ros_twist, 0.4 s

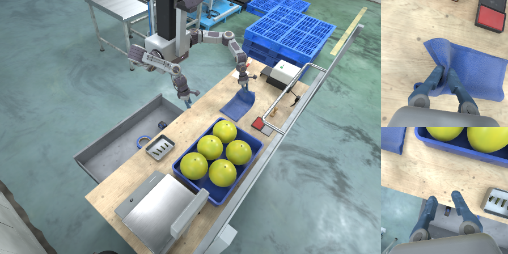R 398 -252 1117, 30 17 -94, 50 -87 0, 28. L 559 249 994, 52 -4 -85, -3 -100 3, 4. Base. Camera 928 -1012 2069, -34 52 -79, 78 62 7

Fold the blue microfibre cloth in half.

right_twist: {linear: {x: 0.000, y: 0.000, z: 0.000}, angular: {x: 0.00, y: 0.00, z: 0.00}}
right_gripper: {position: 0.028}
left_twist: {linear: {x: -0.007, y: -0.212, z: 0.042}, angular: {x: 0.45, y: -0.01, z: 0.00}}
left_gripper: {position: 0.000}
cmd_vel: {linear: {x: 0.000, y: 0.000}, angular: {z: 0.000}}
